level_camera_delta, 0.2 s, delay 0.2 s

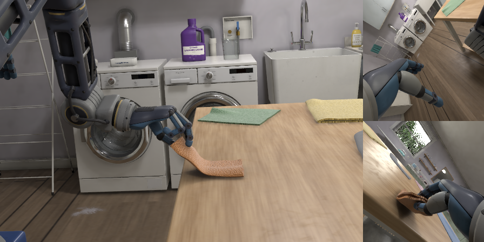R -11 255 936, 59 80 -6, 80 -59 -9, 6, tips 13 28 104, 20 46 105, 5 47 105, -8 34 54. L -370 103 961, 0 100 0, -7 0 -100, 81, tips 13 10 103, 18 -89 104, 3 -89 105, -11 -90 102. Camera 318, -1 22 98, 100 6 0

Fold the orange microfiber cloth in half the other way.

R536464496503500528498t500501500i500499499m500500500r500500500 L500500500500500500500
